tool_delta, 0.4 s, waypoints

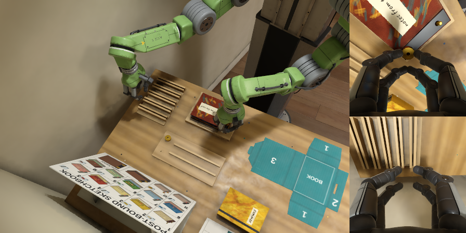R -227 892 575, 0 100 0, -49 0 -87, 20, tips 19 -18 146, 18 18 147, -18 18 146, -18 -18 146. L 116 941 430, 0 100 0, 97 0 25, 18, tips 19 17 146, 18 -16 146, -18 -5 145, -18 5 145. Base. Camera 1014, -8 89 45, 100 9 0

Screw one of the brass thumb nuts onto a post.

R499500500t500501499i500500500m500501500r500500500 L500494500500500538485t500484494i500520492m500520489r500481489 B500500500
